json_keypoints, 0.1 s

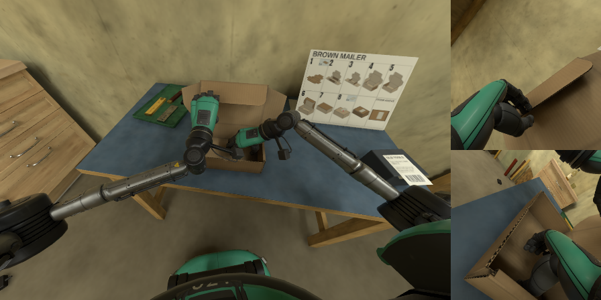R 481 -139 817, 18 0 -98, 18 98 4, 60, tips 7 10 123, 19 83 125, 4 86 125, -12 88 121, -27 88 109. L 564 -47 989, 88 -22 -42, -40 12 -91, 8, tips 15 -34 124, 20 -56 124, 4 -57 126, -13 -54 122, -28 -62 109. Base. Head -9 43. Camera 134 -11 1278, 63 -11 -77, -15 -99 2
{"right": {"points": [459.7, -139.7, 934.7, 474.4, -178.6, 815.2, 488.6, -99.9, 818.2], "thumb": [7.3, 9.7, 123.4], "index": [19.4, 83.1, 125.0], "middle": [3.8, 86.3, 125.1], "ring": [-12.1, 87.7, 121.4], "little": [-27.0, 88.2, 109.5]}, "left": {"points": [457.7, -20.5, 1039.2, 558.0, -45.1, 976.6, 569.1, -48.4, 1001.8], "thumb": [14.6, -33.8, 123.6], "index": [20.2, -56.0, 124.3], "middle": [3.6, -56.9, 125.8], "ring": [-13.0, -54.3, 122.2], "little": [-27.7, -61.5, 109.2]}, "base": [0.0, 0.0, 0.000], "head": [-0.150, 0.750]}

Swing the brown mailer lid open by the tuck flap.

{"right": {"points": [461.7, -143.9, 913.1, 473.3, -182.7, 792.8, 487.6, -101.0, 796.4], "thumb": [15.0, 8.0, 124.7], "index": [20.7, 85.9, 125.4], "middle": [3.9, 85.8, 125.0], "ring": [-12.1, 87.8, 121.4], "little": [-27.2, 89.9, 109.5]}, "left": {"points": [463.4, -21.2, 1034.1, 552.0, -43.7, 954.2, 571.2, -49.3, 985.7], "thumb": [14.6, -26.8, 123.5], "index": [20.3, -64.0, 124.3], "middle": [4.6, -64.9, 123.8], "ring": [-12.0, -62.3, 121.2], "little": [-27.7, -70.5, 109.2]}, "base": [0.0, -0.1, 0.000]}
